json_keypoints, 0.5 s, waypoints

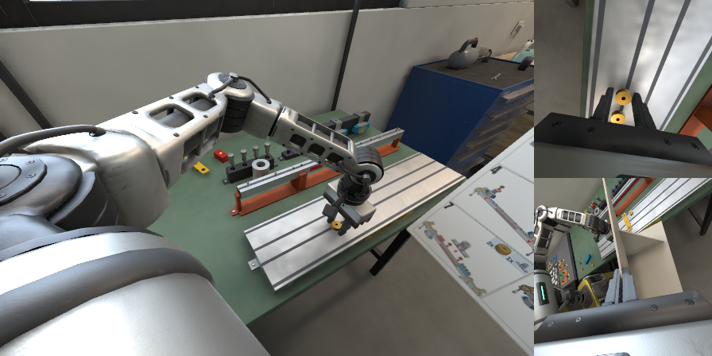R 508 -234 384, -8 70 -71, 77 -42 -49, 3. L 461 136 41, 0 3 -100, 32 95 3, 33. Base. Head 43 43. Camera 100 56 508, 54 50 -68, 68 -73 0
{"right": {"points": [516.8, -317.3, 469.9, 499.1, -229.1, 389.7, 516.5, -238.5, 378.7]}, "left": {"points": [460.9, 131.9, 160.8, 469.3, 161.0, 41.7, 452.6, 110.8, 40.0]}, "base": [0.0, 0.0, 0.000], "head": [0.749, 0.749]}

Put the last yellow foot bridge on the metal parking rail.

{"right": {"points": [517.2, -317.4, 470.4, 500.1, -229.5, 389.9, 515.5, -237.8, 380.0]}, "left": {"points": [453.9, 155.7, 222.6, 467.9, 191.0, 103.8, 440.3, 128.6, 101.6]}, "base": [0.0, 0.1, 0.000]}
